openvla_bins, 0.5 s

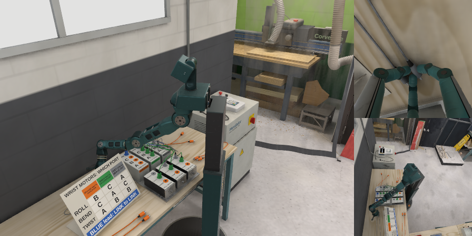R -487 414 1835, 3 88 48, 7 -48 87, 13, tips 0 -14 150, 16 9 152, -10 6 150. Base. Camera 1252, -2 -88 -48

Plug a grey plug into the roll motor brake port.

128 117 123 128 128 128 1 128 128 128 127 128 128 129 128 127 128 128 128
